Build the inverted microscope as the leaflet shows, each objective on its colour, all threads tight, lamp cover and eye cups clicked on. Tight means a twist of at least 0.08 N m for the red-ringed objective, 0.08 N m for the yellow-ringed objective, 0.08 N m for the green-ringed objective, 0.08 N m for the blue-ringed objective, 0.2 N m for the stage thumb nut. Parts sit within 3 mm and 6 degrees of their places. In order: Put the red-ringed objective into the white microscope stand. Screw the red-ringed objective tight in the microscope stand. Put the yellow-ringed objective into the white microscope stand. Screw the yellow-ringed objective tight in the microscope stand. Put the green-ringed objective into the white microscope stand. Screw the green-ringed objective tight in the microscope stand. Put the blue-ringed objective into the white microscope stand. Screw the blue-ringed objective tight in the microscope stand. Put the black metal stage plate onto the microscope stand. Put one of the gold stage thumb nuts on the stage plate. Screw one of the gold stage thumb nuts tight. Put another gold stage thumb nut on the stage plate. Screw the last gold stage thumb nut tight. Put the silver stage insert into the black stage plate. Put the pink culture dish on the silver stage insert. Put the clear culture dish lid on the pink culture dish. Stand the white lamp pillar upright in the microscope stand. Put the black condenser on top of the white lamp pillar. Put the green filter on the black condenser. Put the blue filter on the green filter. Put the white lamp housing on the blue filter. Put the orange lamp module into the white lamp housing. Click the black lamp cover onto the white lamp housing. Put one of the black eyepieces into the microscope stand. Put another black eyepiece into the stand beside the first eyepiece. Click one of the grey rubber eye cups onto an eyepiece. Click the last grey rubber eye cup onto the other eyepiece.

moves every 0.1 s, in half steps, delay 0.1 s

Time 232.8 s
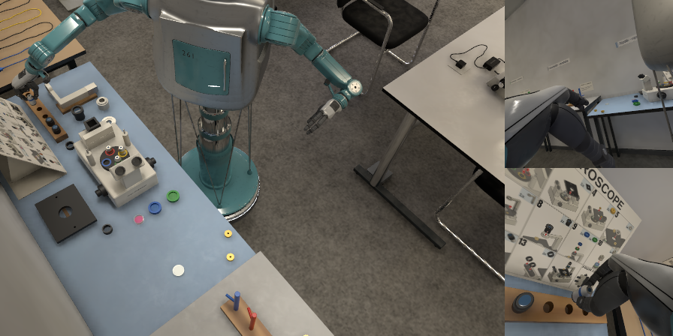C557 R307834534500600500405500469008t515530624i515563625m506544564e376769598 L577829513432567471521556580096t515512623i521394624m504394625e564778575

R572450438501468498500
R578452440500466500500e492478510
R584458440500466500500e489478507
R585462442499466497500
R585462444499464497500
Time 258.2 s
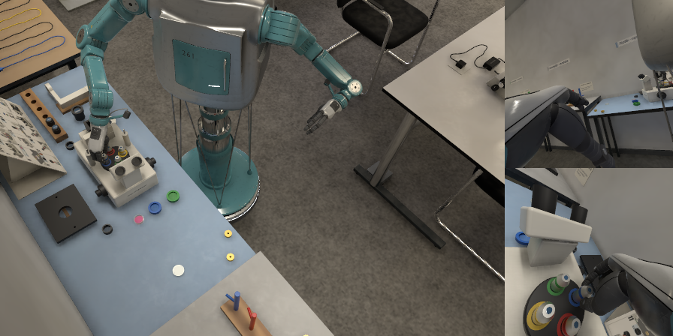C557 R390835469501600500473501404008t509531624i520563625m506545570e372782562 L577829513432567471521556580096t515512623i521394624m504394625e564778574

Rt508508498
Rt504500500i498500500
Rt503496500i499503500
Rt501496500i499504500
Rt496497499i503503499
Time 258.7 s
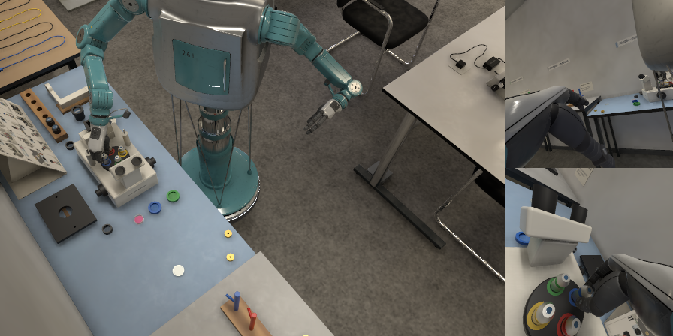C557 R390834469501600500473501404013t516527624i515566625m507545570e372782562 L577829513432567471521556580096t515512623i521394624m504394625e564778575

Rt489501500i509500500
Rt485505500i514495500
Rt486507500i513493500
Rt493508499i506492499
Rt501509499i499492499
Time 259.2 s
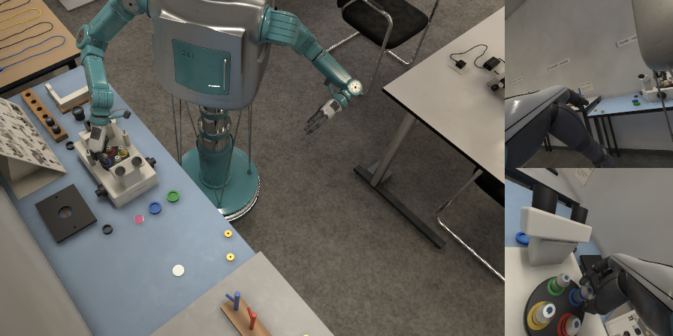C557 R390834469501600500473501404006t500532624i530561625m506545570e372782562 L577829513432567471521556580096t515512623i521394624m504394625e564778575

Rt507509499i495491498
Rt508506500
Ri496495499
Rt508504500i496495499
Rt509504499i495496498
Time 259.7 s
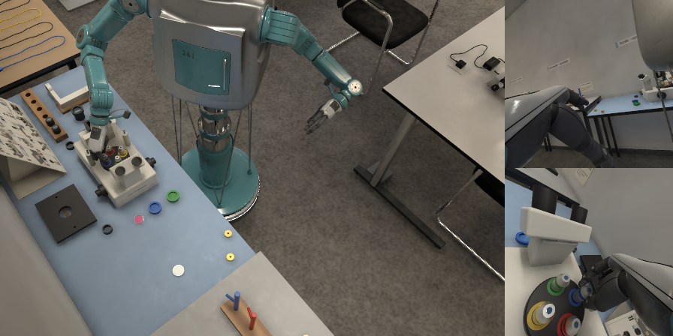C557 R390834469501600500473501404002t503535624i527559625m506545570e372782562 L577829513432567471521556580096t515512623i521394624m504394625e564778574

Rt510504499i494496498
Rt510504498i493495497
Rt511506498i494495498
Rt510507498i494493498
Rt509508498
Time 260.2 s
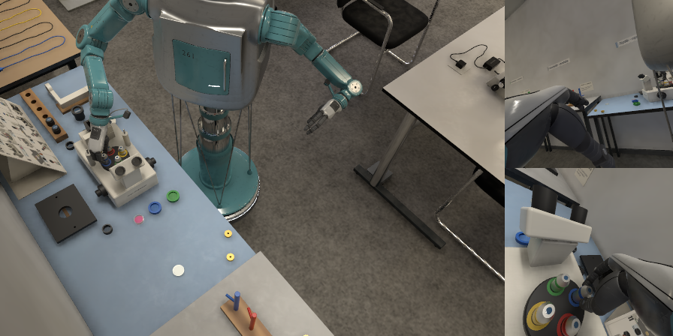C557 R390834469501600500473501404009t512530624i518563626m506545570e372782562 L577829513432567471521556580096t515512623i521394624m504394625e564778574

Rt505500500i497500500
Rt503498499i499502499
Rt502496499i500504499
Rt499497499i501503499
Rt492499500i507501500
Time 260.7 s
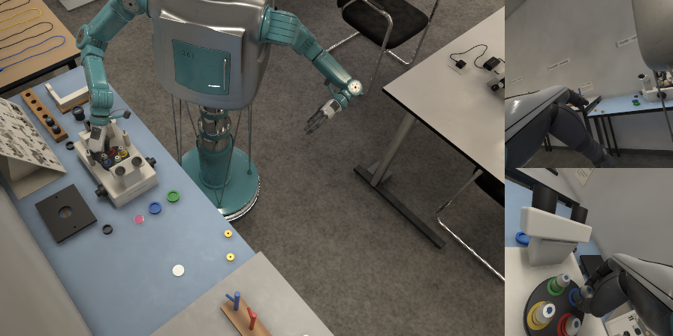C557 R390835469501600500473501404014t516527624i515567625m507545570e372782562 L577829513432567471521556580096t515512623i521394624m504394625e564778575

Rt486503500i512497500
Rt485507500i514493500
Rt490508500i509492500
Rt498508500i502492499
Rt505509500i496491499
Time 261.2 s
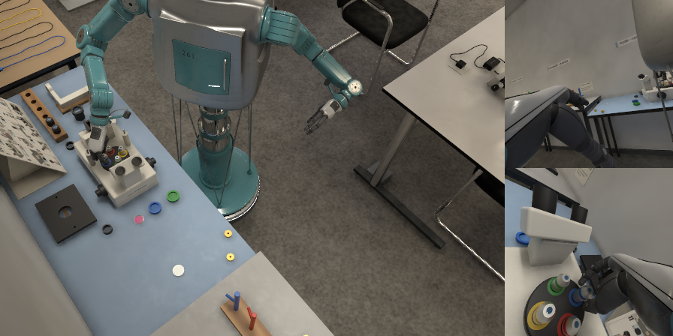C557 R390834469501600500473501404003t500533624i530559625m506545570e372782562 L577829513432567471521556580096t515512623i521394624m504394625e564778574

Rt507509499i494492498
Rt507505500i495495499
Rt507504499
Rt508504499i496496498
Rt509504499i495496498
